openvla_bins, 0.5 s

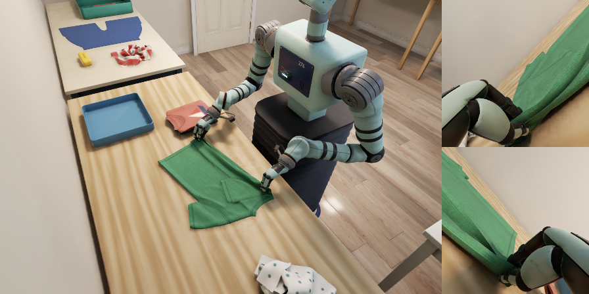R -97 -38 1231, -32 85 42, -66 13 -74, 1, tips 13 28 105, 18 41 105, 3 42 107. L 161 156 1036, -31 85 43, 66 -13 74, 0, tips 12 -29 105, 18 -42 105, 3 -42 106. Base. Camera 851, 1 -72 -69

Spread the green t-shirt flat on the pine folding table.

129 127 129 128 128 128 0 125 109 142 131 146 139 127 143 134 128 127 128 129 128 128 0 125 147 141 130 110 139 127 114 134 128 128 128
